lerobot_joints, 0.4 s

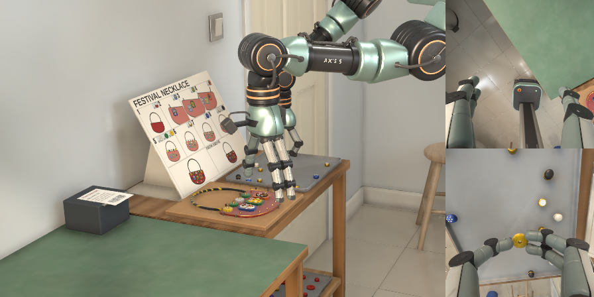R joints -33 50 82 55 -51 51, 216 -543 42, 0 0 -100, 52 -85 0, 16, tips 0 -18 130, 12 15 131, -12 16 131. L joints 41 -11 58 -9 -99 96, 614 134 244, 0 0 -100, 0 -100 0, 126, tips 0 75 145, 12 -74 147, -12 -74 147. Torso joints 945. Base. Camera 1195 1283 699, -38 -88 -29, -91 41 -4
{"right_j1.pos": -33.4, "right_j2.pos": 50.3, "right_j3.pos": 81.9, "right_j4.pos": 54.8, "right_j5.pos": -51.5, "right_j6.pos": 50.6, "right_grip.pos": 13, "right_thumb_x.pos": 0.0, "right_thumb_y.pos": -18.0, "right_thumb_z.pos": 129.6, "right_index_x.pos": 11.5, "right_index_y.pos": 15.2, "right_index_z.pos": 131.0, "right_middle_x.pos": -11.5, "right_middle_y.pos": 15.9, "right_middle_z.pos": 131.0, "left_j1.pos": 41.0, "left_j2.pos": -11.4, "left_j3.pos": 57.9, "left_j4.pos": -8.7, "left_j5.pos": -99.3, "left_j6.pos": 96.1, "left_grip.pos": 100, "left_thumb_x.pos": 0.0, "left_thumb_y.pos": 75.2, "left_thumb_z.pos": 145.4, "left_index_x.pos": 11.5, "left_index_y.pos": -74.1, "left_index_z.pos": 146.5, "left_middle_x.pos": -11.5, "left_middle_y.pos": -74.1, "left_middle_z.pos": 146.5, "t1.pos": 945.0, "forward.pos": 0.0, "left.pos": 0.0, "turn_left.pos": 0.0}

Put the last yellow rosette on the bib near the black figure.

{"right_j1.pos": -20.8, "right_j2.pos": 39.2, "right_j3.pos": 84.6, "right_j4.pos": 40.6, "right_j5.pos": -64.9, "right_j6.pos": 49.6, "right_grip.pos": 10, "right_thumb_x.pos": 0.0, "right_thumb_y.pos": -15.9, "right_thumb_z.pos": 128.9, "right_index_x.pos": 11.5, "right_index_y.pos": 13.7, "right_index_z.pos": 130.4, "right_middle_x.pos": -11.5, "right_middle_y.pos": 14.6, "right_middle_z.pos": 130.3, "left_j1.pos": 40.9, "left_j2.pos": -11.5, "left_j3.pos": 58.0, "left_j4.pos": -8.8, "left_j5.pos": -99.4, "left_j6.pos": 96.1, "left_grip.pos": 100, "left_thumb_x.pos": 0.0, "left_thumb_y.pos": 75.2, "left_thumb_z.pos": 145.4, "left_index_x.pos": 11.5, "left_index_y.pos": -74.1, "left_index_z.pos": 146.5, "left_middle_x.pos": -11.5, "left_middle_y.pos": -74.1, "left_middle_z.pos": 146.5, "t1.pos": 945.0, "forward.pos": -0.2, "left.pos": -0.1, "turn_left.pos": 0.0}
